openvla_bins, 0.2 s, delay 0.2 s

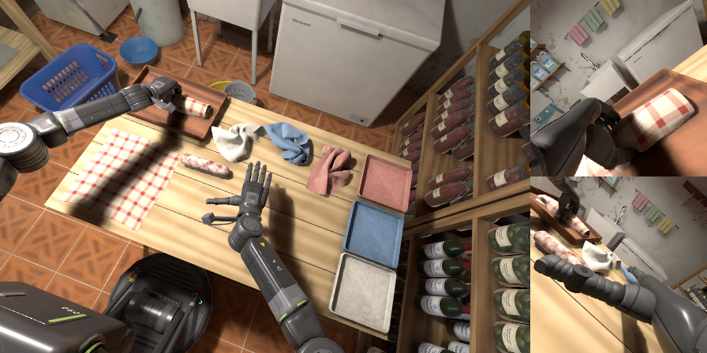R -52 61 823, -5 13 99, 18 -97 14, 96, tips 123 5 32, 27 143 97, 4 153 102, -18 145 97, -40 122 86. L -345 -300 975, 0 14 99, -35 93 -13, 41, tips 17 -13 125, 21 -70 126, 4 -69 126, -13 -67 122, -28 -62 109. Base. Camera 858, 9 -38 -92

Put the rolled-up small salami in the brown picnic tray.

128 128 128 128 128 128 254 128 128 128 128 128 128 128 128 128 128 128 128 128 128 128 128 128 128 128 128 128 118 127 153 133 128 106 131 127 110 130 128 112 129 128 112 128 128 128 128
